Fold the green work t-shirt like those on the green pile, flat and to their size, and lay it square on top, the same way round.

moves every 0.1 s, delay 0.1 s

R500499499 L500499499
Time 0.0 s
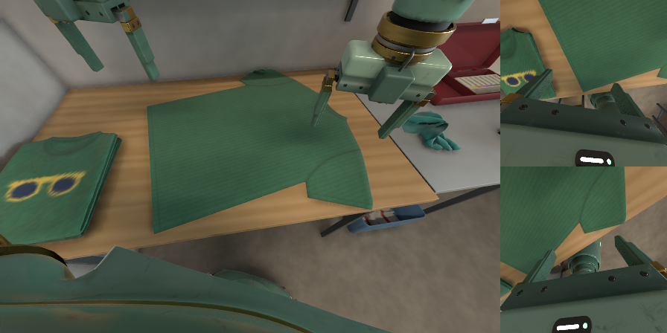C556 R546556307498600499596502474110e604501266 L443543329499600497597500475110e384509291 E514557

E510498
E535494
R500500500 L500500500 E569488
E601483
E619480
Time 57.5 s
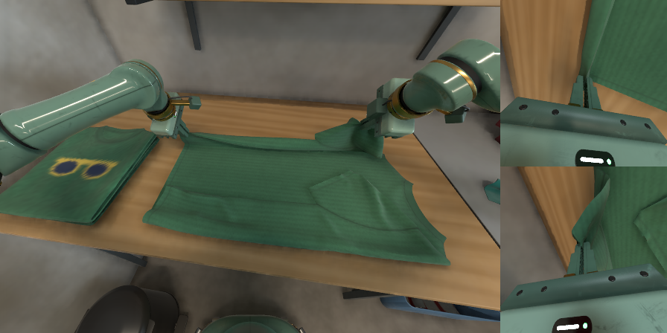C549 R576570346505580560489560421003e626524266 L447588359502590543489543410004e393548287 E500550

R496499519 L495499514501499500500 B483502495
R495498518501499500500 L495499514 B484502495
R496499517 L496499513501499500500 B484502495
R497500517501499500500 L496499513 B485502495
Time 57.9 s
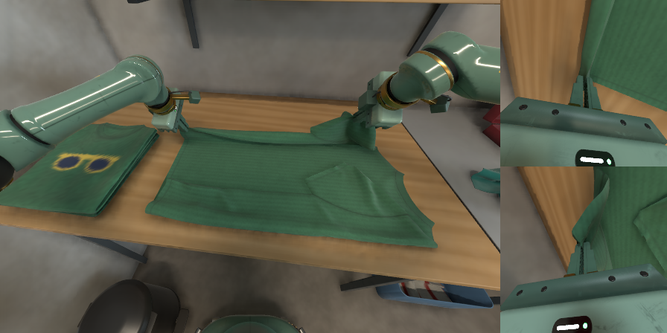C549 R574570354504580560490560420003e622523271 L445588365502590543490543410004e395548288 E500550

R496499516 L496499511501499500500 B486501496
R497499515 L496499511 B487501496
R497499513500499500500 L497499510500499500500 B488501496
R497498511 L497499509e505496503 B489501496
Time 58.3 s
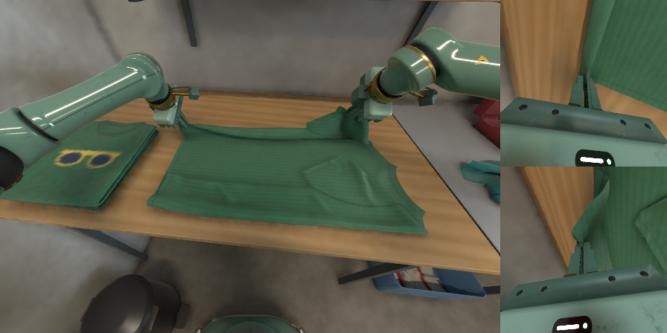C549 R573570360504580560491560420003e619523275 L444588369501590543491543410004e398548290 E500550

R497499510 L497499507 B491501497
R498499508 L497499506501499500500 B492501498
R498500506 L498500505 B494501498
R499499504 L499500503 B496500499
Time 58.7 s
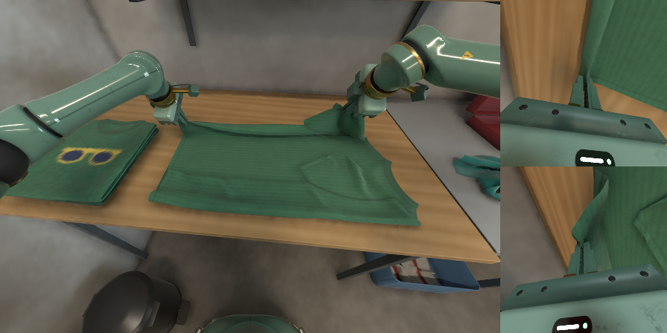C549 R572570364504580560491560420003e617523278 L443589373501590543492543410004e399547291 E500550

R500499502501499500500 L500499501
hold
hold
hold
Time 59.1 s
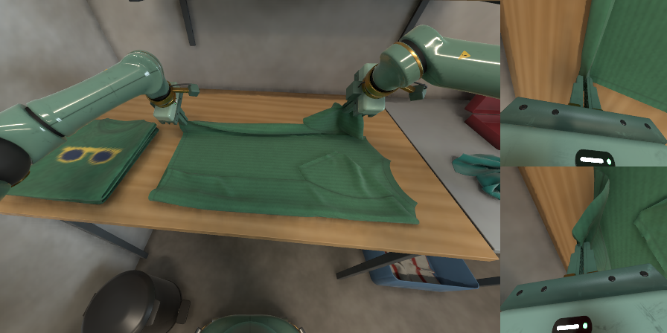C549 R572570365503580560492560421003e617524278 L443589373501590544492544410004e399547291 E500550

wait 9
R499500494 L500499497
R499500488 L499499494501500500500
R499500481499500500500 L498499491502500500500
R499500476 L498500489502500500500
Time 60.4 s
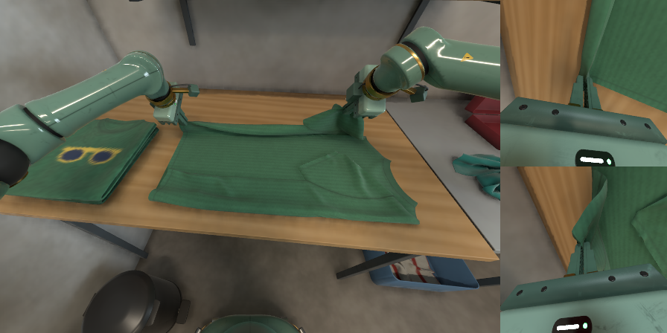C549 R571570362503580560492560421003e618523276 L442589371501590544492544411004e397547290 E500550

R499503470499500500500 L498501487503500500500
R498505467499500500500 L498502485503500500500
R498506466498500500500 L498503484503500499500
R497507467 L497503485503500499500
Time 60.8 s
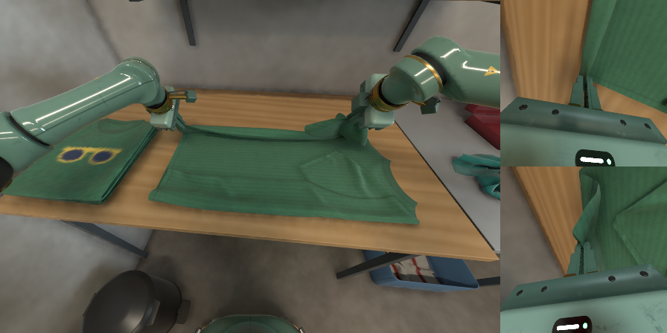C549 R571572349503580559492559420003e624524270 L442589366501588548492548413004e392549286 E500550

R498508469498500500500 L497504486503500500500
R498509470 L498504487503500500500
R498511471498501501500 L499504488503500500500
R497513472 L499504488503500499500
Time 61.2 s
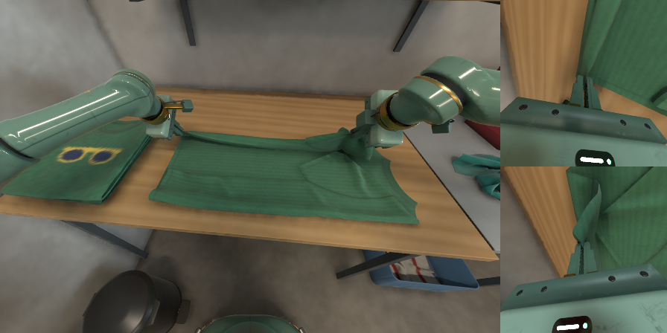C549 R570575337503582558492558419003e627526264 L441591361501585552492552415004e387550282 E500550

R498516474498500500500 L499507489503500500500
R498519476 L499508489503500500500
R498523477499500500500 L499509490502500500500
R498526477498500500500 L499510490502500500500
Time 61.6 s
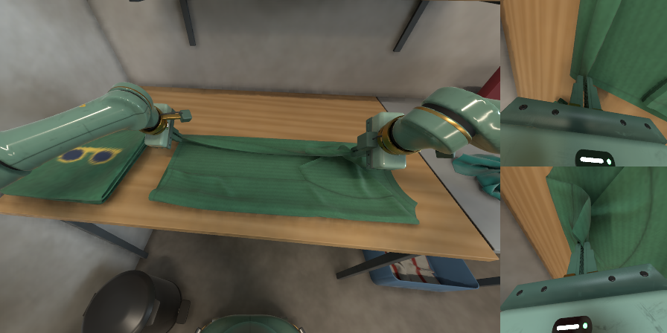C549 R569583326503583556491556418003e630530261 L440594356502583555492555417004e384552278 E500550

R498525480e503506496 L500510492502500500500
R498522484 L500509494502500499500
R498517489 L499506496502500499500
R499513492499500500500 L499505497
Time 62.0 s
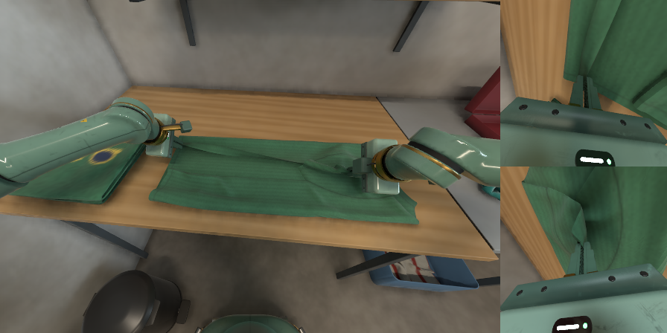C549 R568593319503584555491555417003e631533260 L440599353502582557493557418004e382555276 E500550

hold
hold
L500499499
hold
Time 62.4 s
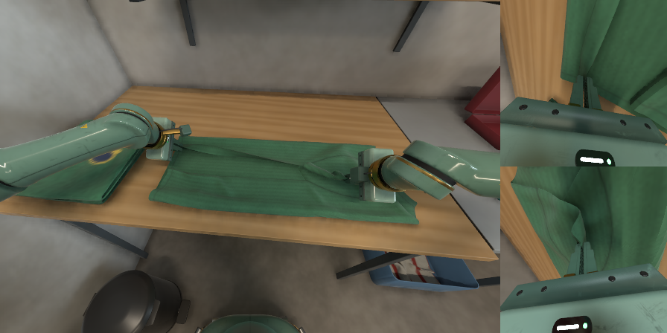C549 R568595318503584554491554416003e631533260 L440600353502581558493558419004e382555275 E500550

hold
R500500499500500500517 L500499499501500500515
hold
hold
R500499500
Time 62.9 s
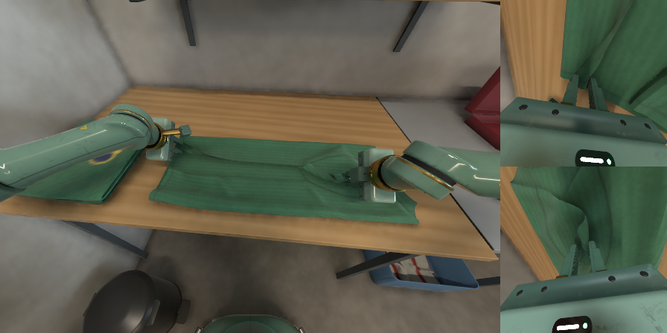C549 R568596318503584554491554416020e631534260 L440600353502581559493559419019e382555275 E500550

hold
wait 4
R500500497 L500499498499500500500
R500500495499500500500 L500499494
R500500491497500501500 L499499490498500501500
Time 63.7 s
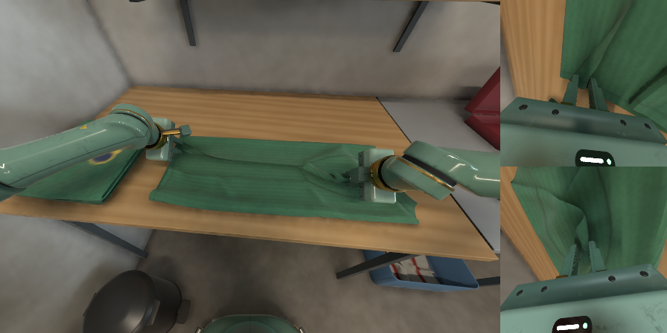C549 R568596317503585553492553416020e631534260 L440600352502582558493558419019e382555275 E500550

R499499488495500501500 L498499486498500501500
R499498487494500500500 L498498485497500500500
R499497487492500500500 L498499485496500500500
R499496490491500501500 L500497489494500501500
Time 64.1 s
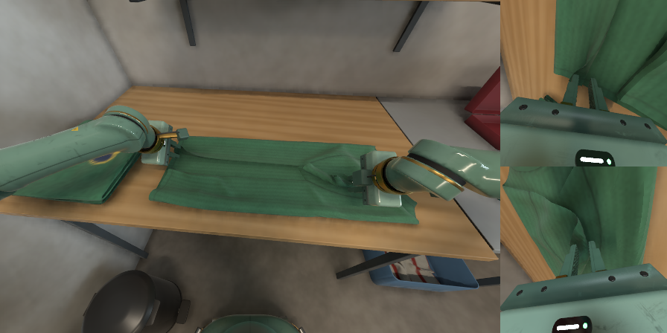C549 R568595312502589546491546412020e631533259 L439599346502584554492554416019e380554273 E500550

R499494494489500501500 L500495493491500501500
R499490498487500501500 L501490496487500501500
R498486500486500501500 L501486498484499501500
R497484501485500501500 L502485499483500501500
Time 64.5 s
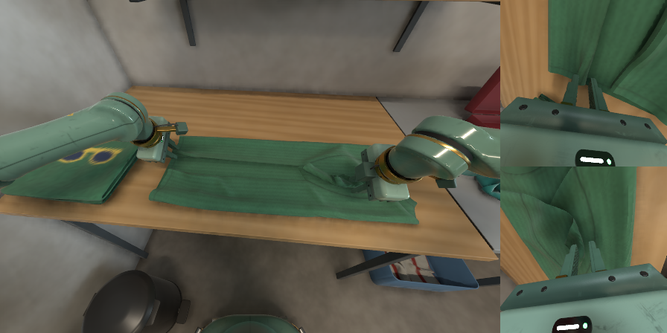C549 R567591311501595530490530405020e630530261 L440596344500592539492539408019e383549277 E500550

R496486501485500501500 L503486500483500502500
R495489505485500501500 L504490502483500502500
R496493510486500501500 L506493506483500502500
R495496518486500501500 L507496511483500501500
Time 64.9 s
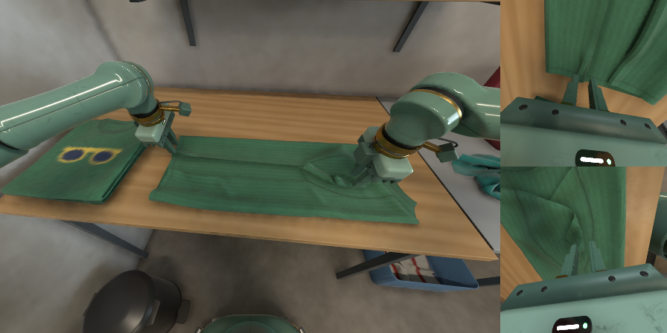C549 R565586313499600509490509401020e625526268 L441591345498599516491516402019e391544286 E500550

R494498525486500502500 L508496516483500501500
R494498528487500502500e475492528 L508497519484500501500
R496498528489500501500 L508498520487500502500
R497498523492500500500 L506499516490500502500
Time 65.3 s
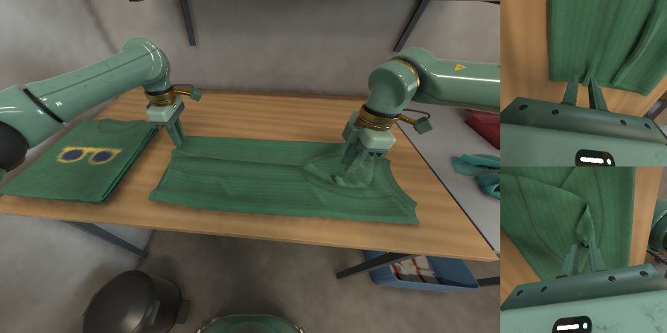C549 R563585324497599489490489401020e615522280 L444590352497600492491492401019e407540296 E500550

R497499517495500500500 L505498512493500501500
R498499509497500500500 L503499506
hold
hold
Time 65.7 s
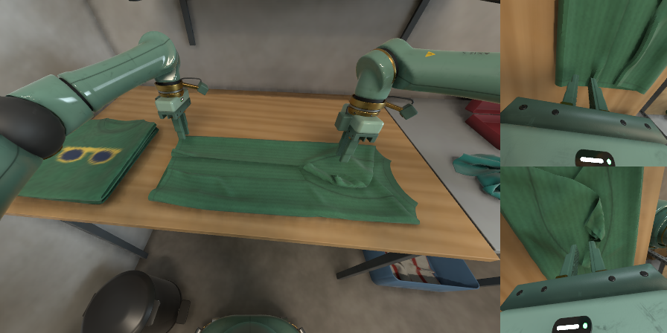C549 R562585329497599483490483402020e609522284 L446589355496599486491485401019e415539299 E500550

R500499499501500500500
R501500500501500500532 L500499500500500500494
R500500501501498500500 L500500500500498500500
R500500501500496501500 L499500500500496500495
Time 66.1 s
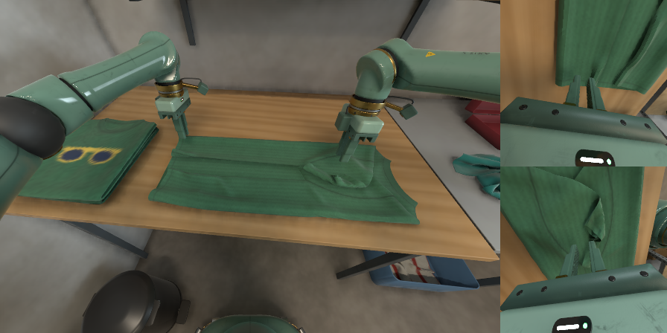C549 R562585330497599484491484402051e610522284 L446589355496599486492486401013e415539299 E500550

R499499503500493501500 L498500501500493501500
R498500504501490502500 L498500501500490502497
R498501506501486502500 L498500502500487502500
R498502506501484502500 L497501502500485502500
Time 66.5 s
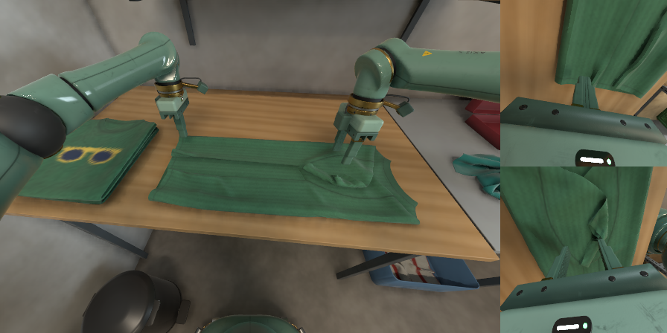C549 R562585331497599484506485401052e608522285 L445590356496599485506485401000e416538300 E500550

R497502506501483503500 L496502502500484502500
R497502505501483503500 L497503501501484503500
R497503505501483503500 L497503500501484503500
R498503504501483503500 L497503500500484502500
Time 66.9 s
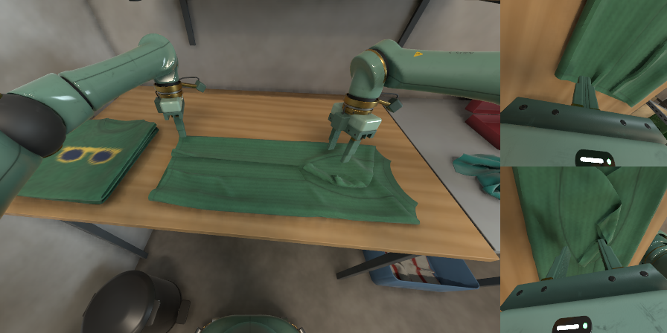C549 R561586334497599485531486406052e606522287 L444591357496599485529487405000e416538300 E500550

R498504504501483503500 L497504500500484502500
R498505503502483502500 L497504500500484502500
R498505502502483502500 L496504500500484503500
R498505501501483503500 L497504500500484502500
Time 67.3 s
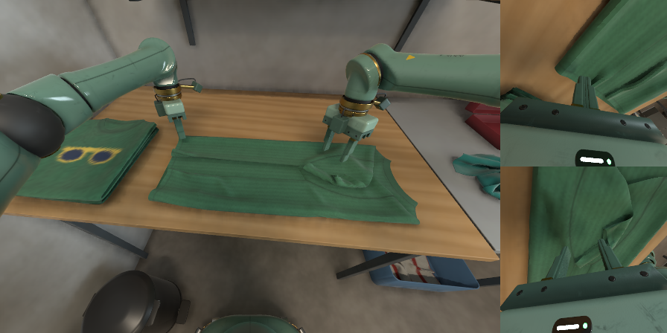C549 R561588335497599486553490416052e605523288 L443593357496599484551488415000e416538299 E500550

R498505501501483503500 L498505500501484502500
R498505500501483502500 L497505499501484502500
R497506499501483502500 L497505498501483502500
R497507499502484502500 L497506498501483502500
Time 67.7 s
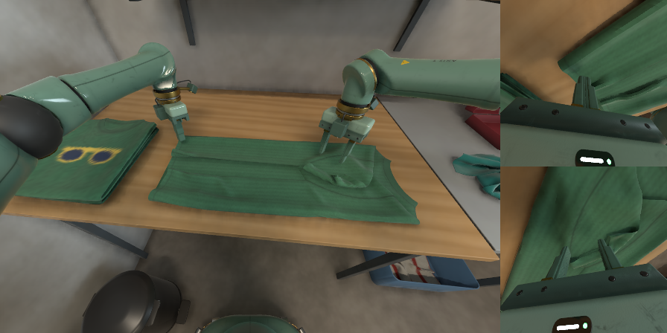C549 R560591335497599486573493432052e605524288 L442595357497599484570490429000e414538299 E500550

R498508498502484502500 L497507497501484502500e494497498
R499509498502484502500 L497507497502484502500
R499509497501485502500 L498506497502484502500
R498509497501487502500 L498506497501486502500
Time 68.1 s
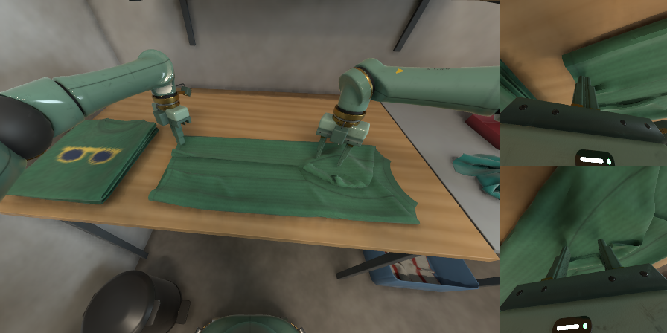C549 R560595335497599488587496450052e605526288 L442599356498599486585494447000e412538298 E500550

R498507497501490501500 L498505497501490501500
R499505498501493501500 L498504497501493501500
R500502496 L499502497501496500500
R500501493 L500500496500498500500
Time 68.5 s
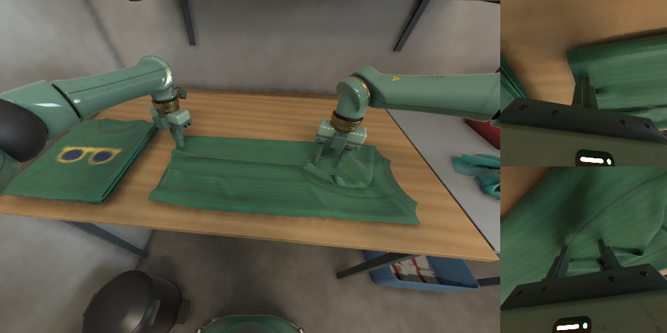C549 R559598334497599488592498460052e606527288 L441601355498599486590496457000e410538297 E500550

R500499488500499500500 L500499494500499500500
R499499484 L499499491
R499499480 L499499489501499500500
R499499479500500500500 L499500489
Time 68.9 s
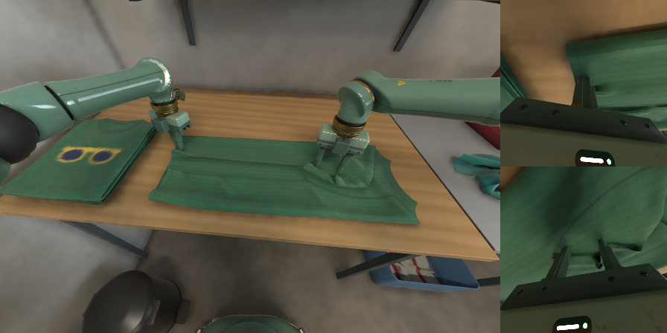C549 R559598328497599489592498461052e609526285 L441601352498599487591496459000e406538296 E500550

R498499479 L498500488
R498500479500499500500 L499499488501500500500
R499500479 L499499488501499499500
R499499479 L499499487
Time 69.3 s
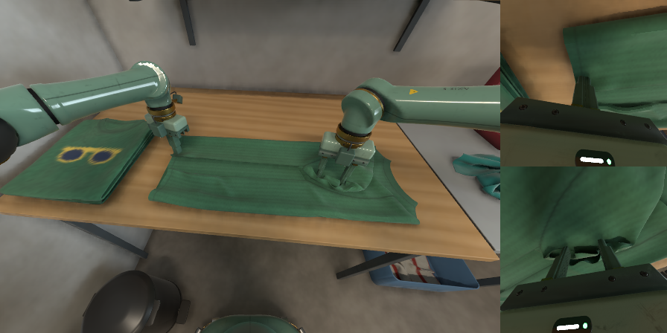C549 R559598319497599489592499462052e613526282 L440601347498599489591497459000e401537293 E500550

R499499480 L499500487500499500500
R499499481500499500500 L499500487
R499499481 L499499487501499500500
R499499481499499500500 L499499487
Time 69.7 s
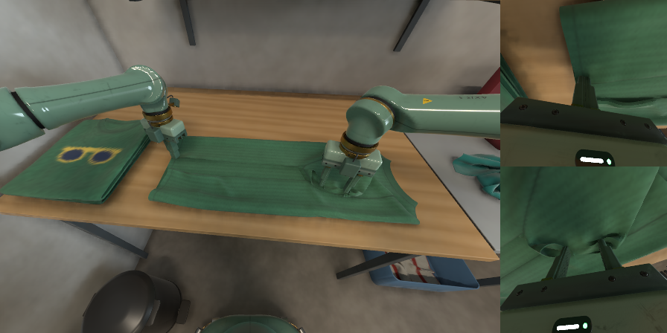C549 R558597311497599489593499462052e616526279 L440601342498599489592497461000e396536290 E500550

R499499482 L499498487501498500500
R499499482500499500500 L499498488503497500500
R499498481500498501500 L499496487504496500500
R498495480500498501500 L499494486504496500500
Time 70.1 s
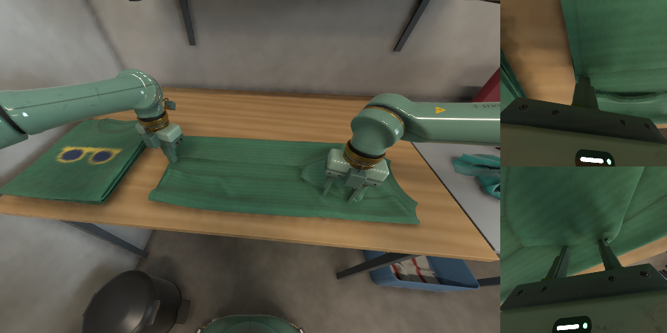C549 R558597304497599489593499464052e619527276 L440600337499600493593499464000e391535287 E500550

R498492484500498500500 L499492486503496500500
R499490489500498500500 L499491486503495499500
R497487495500498500500 L499489485503494499500
R495483499501498500500 L499487484503493499500
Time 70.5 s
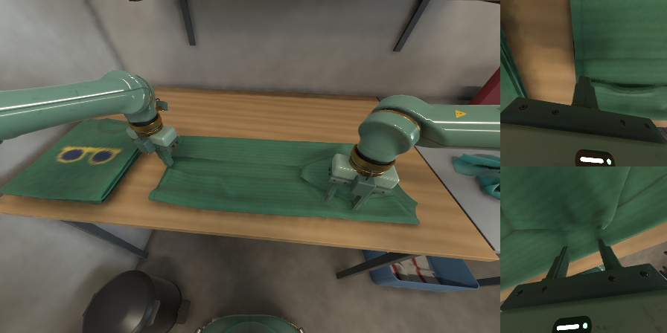C549 R557593299497599489594500467052e620525274 L439597331500600498596500471000e386533282 E500550

R492480503502498500500 L498485483503492500500
R490478505502498500500 L498485483503493500500
R490481507 L499487486502495499500
R492485506500499500500 L499490490501496499500
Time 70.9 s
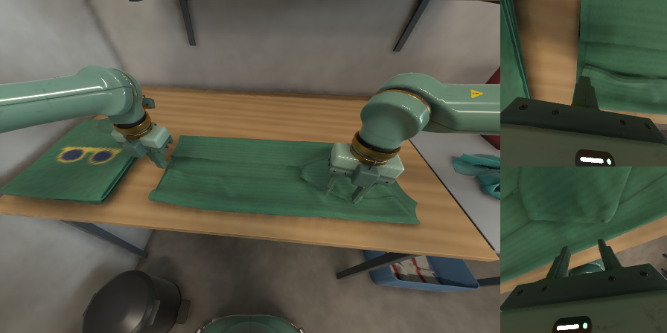C549 R554586301497600492595500469052e619522275 L439592326500600503598501480000e382531278 E500550

R496492504 L500494494
R499496501 L500497497
R500499500 L500499499
R500499500501500500500
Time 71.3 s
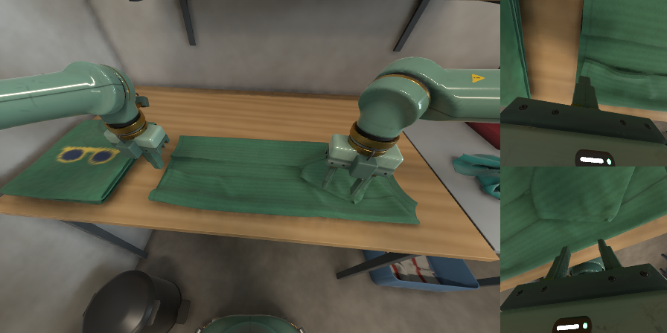C549 R552583302497600491595500470052e617520277 L439589324501600503598500483000e381529276 E500550

hold
hold
R500500499 L501500500
L503500501 B500500502
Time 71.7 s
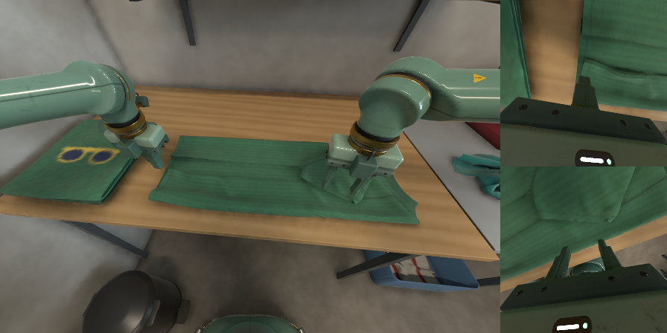C549 R552583302497600492595500470052e617520277 L439590324501600503598500482000e381529276 E500550

L505499501500501500500 B501500505
L506499501 B501500507
L508499502501502500500 B501500509
L510499503501502500500 B501501511
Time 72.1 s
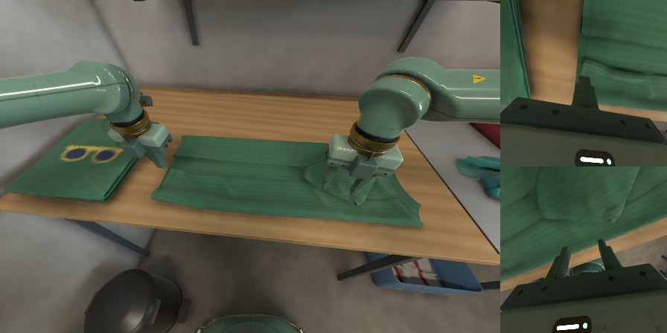C549 R552583302497600492595500470052e617520276 L441589325501600503598500481000e383529278 E500550

L512499503500503500500 B502501513
L514500503500503500500 B502500515
L517500504500504500500 B502500516
L518499504500504500500 B503501518
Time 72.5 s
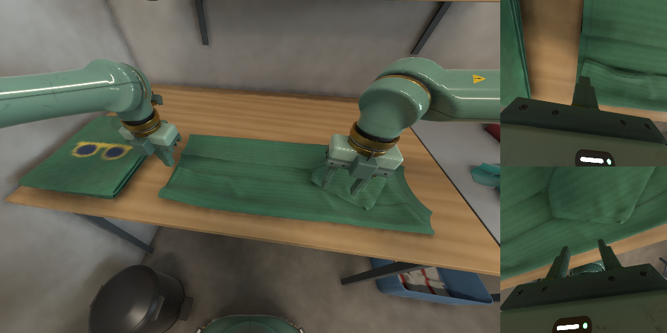C549 R552583302497600492595500470052e617520276 L447589326500600503597500476000e387529282 E500550

L518499504500504500500 B503501519
L520500504500504500500 B503501521
L522499503500504500500 B503501522
L523499503501504500500 B503501523
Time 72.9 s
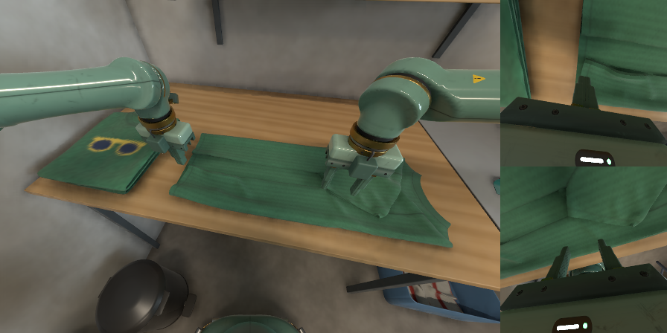C549 R552583302497600492595500470052e617520277 L456589328500600503596501471000e393528287 E500550

L523500503501505500500 B503500524
L524499503500505499500 B503500525
L524499503500505499500 B504501525
L524500502500505500500 B504501525
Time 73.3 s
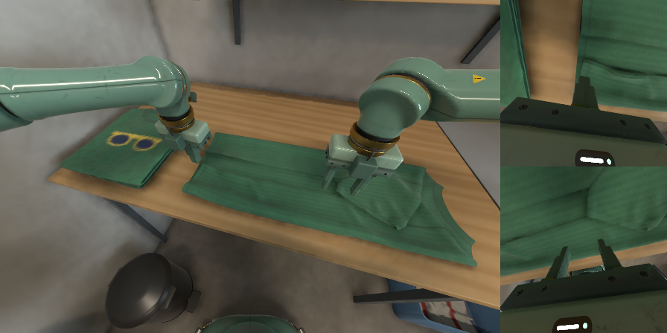C549 R552583302497600492595500470052e617520277 L465589329501600503593500464000e400528292 E500550

L524500501500505500500 B503501525
L525499501500505500500 B503501525
L525499500501505500500 B503501524
L523500501501505500500 B503501523
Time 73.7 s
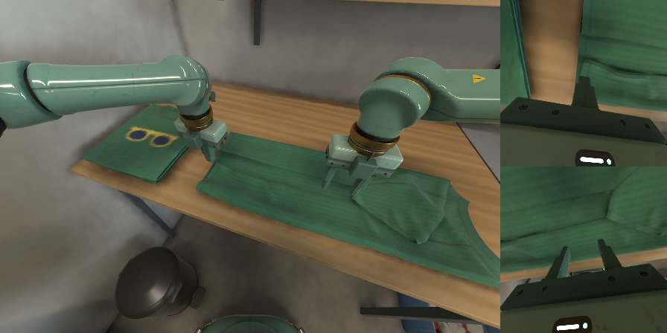C549 R552583302497600492595500470052e617520277 L476590330501600503590501457000e409528296 E500550

L523499500500505499500 B503501523
L522498499500504499500 B504501522
L520499499500504500500 B503500521
L519500499500504500500 B503500520
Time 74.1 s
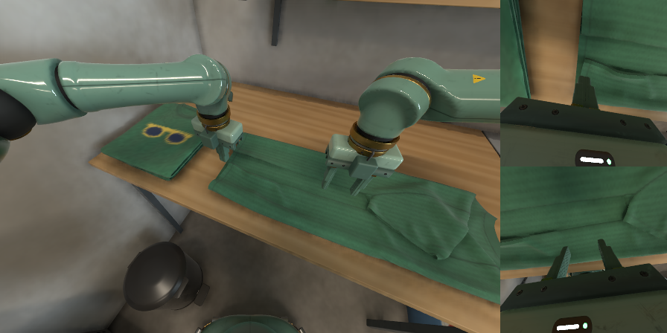C550 R552583302497600492595500470052e617520276 L485589330501600503588500452000e417528299 E500550

L518500498500504500500 B502501518
L516499498501503500500 B502501516
L514499498501503500500 B502500515
L513499499 B502500513
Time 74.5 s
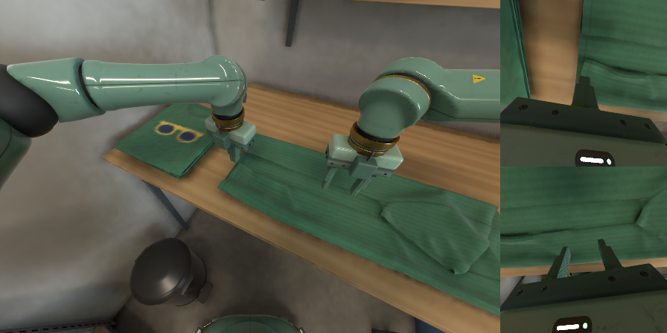C549 R552583302497600492595500470052e617520277 L491589330501600503585501447000e422528301 E500550

L511500499500502499500 B502501511
L508499498500502499500 B501501509
L506499499 B501500507
L505499499500501500500 B501500505
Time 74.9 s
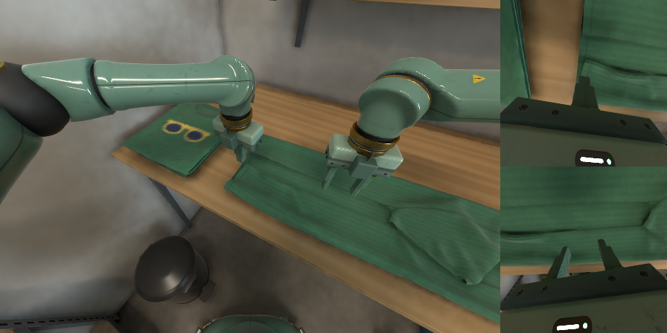C549 R552583302497600492595500470052e617520277 L495589329502600503584500445000e425529301 E500550

hold
hold
hold
hold
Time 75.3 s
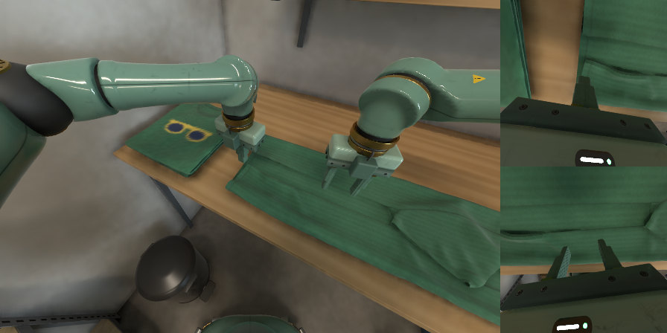C549 R552583302497600492595500470052e617520277 L496589329502600503583500445000e426529302 E500550

hold
R500499500500500500494 L500499499500500500540
R499499503 L500499499
R498500507501501500494 L500500499501500499500
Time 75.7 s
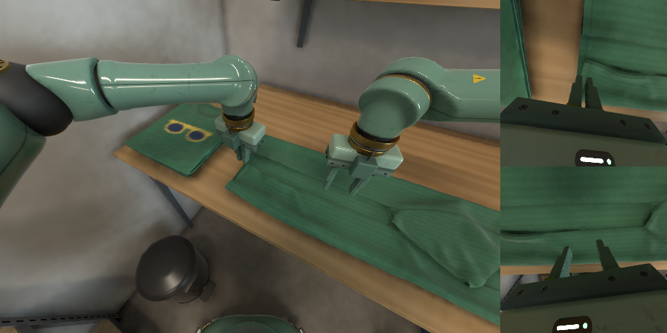C549 R552583303497600492595500470046e617520277 L496589329502600503583500445038e426529302 E500550

R496500512501502500500 L500501498502499499500
R494500516501502500500 L500500497502499499500
R491500521501503500500 L500500496502499499500
R489500525502503500500 L500501496503499498500
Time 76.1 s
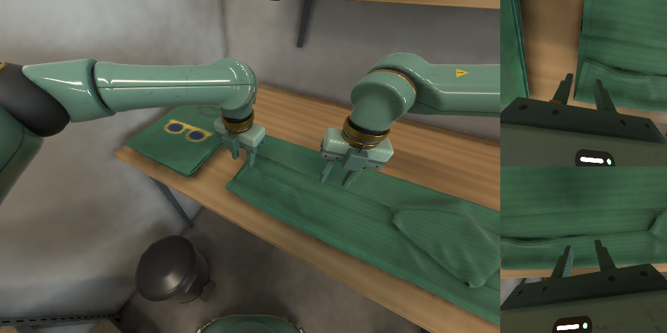C549 R550583309497600493594501467040e613520280 L496590328503600506584500446040e424529301 E500550

R488500527502504500500 L500501496503499498500
R487501527502504499500 L499501496503499498500
R485501527502504499500 L500501496503499498500
R484501526502504500500 L500501495504499497500
